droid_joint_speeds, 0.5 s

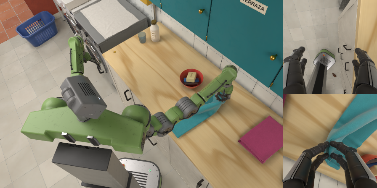R joints 46 45 31 34 124 142 -3, 489 -624 133, -1 1 -100, 16 99 0, 0, tips 18 -8 148, 18 8 148, -18 8 147, -18 -11 148. L joints 13 31 70 15 113 156 -132, 605 314 211, 0 0 -100, 60 -80 0, 126, tips 18 74 147, 18 -74 147, -18 -74 147, -18 74 147. Torso joints 735. Camera -333 -422 1395, 52 21 -83, 18 -97 -14

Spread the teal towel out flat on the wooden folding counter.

[0.22, 0.34, -0.63, -0.01, 0.39, -0.57, 0.54, 1.00, 0.000, 0.000, 0.000, 0.000, 0.000, 0.000, 0.000, 0.000, 0.000, 0.000, 0.000, 0.000, 0.00, 0.00, 0.00, 0.00, 0.00, 0.00, 0.00, 0.00, 0.000, 0.000, 0.000, 0.000, 0.000, 0.000, 0.000, 0.000, 0.000, 0.000, 0.000, 0.000, 0.000]
